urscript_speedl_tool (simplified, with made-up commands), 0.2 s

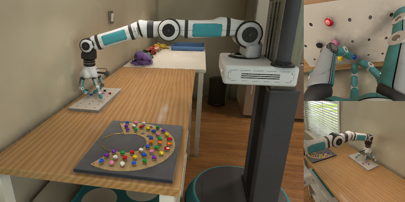R -325 416 1272, -3 100 0, -95 -3 -32, 22, tips 0 -19 133, 113 -36 129, 11 15 133, -11 16 132, -113 -37 129. Base. Camera 444, 0 34 94, 100 1 0

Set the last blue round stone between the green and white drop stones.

speedl(in_tool([-0.001, -0.002, 0.051, -0.04, -0.02, 0.00]), a=5)
rq_move(219)
set_thumb([0.000, 0.000, 0.000])
set_index([0.000, 0.000, 0.000])
set_middle([0.000, 0.000, 0.000])
set_ring([0.000, 0.000, 0.000])
set_little([0.000, 0.000, 0.000])
set_base([0.000, 0.000, 0.00])
